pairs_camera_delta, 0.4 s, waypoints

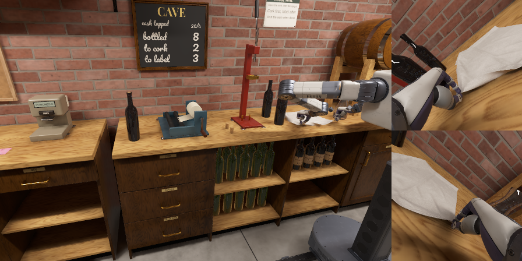R 1077 -86 1614, -9 76 65, -23 -65 73, 0, tips 14 42 126, 16 54 126, 7 45 62, -10 43 56, -22 42 51. L 769 -57 1541, -9 76 65, 23 65 -73, 0, tips 15 -39 123, 17 -53 124, 7 -45 63, -10 -43 56, -22 -42 51. Base. Camera 1480, 1 -92 -39

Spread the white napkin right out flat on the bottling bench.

R: position x=+9 y=+28 z=-22 rotation rx=-0.1 ry=+0.0 rz=-0.1 grip=+1 thumb thumb_x=+2 thumb_y=+16 thumb_z=-5 index index_x=+3 index_y=-17 index_z=-6 middle middle_x=+0 middle_y=+0 middle_z=+1 ring ring_x=+0 ring_y=+0 ring_z=+0 little little_x=+0 little_y=+0 little_z=+0 | L: position x=+7 y=+28 z=-22 rotation rx=-0.1 ry=+0.0 rz=+0.0 thumb thumb_x=+1 thumb_y=-6 thumb_z=-2 index index_x=+1 index_y=+5 index_z=-2 middle middle_x=+0 middle_y=+1 middle_z=+0 ring ring_x=+0 ring_y=+0 ring_z=+0 little little_x=+0 little_y=+0 little_z=+0
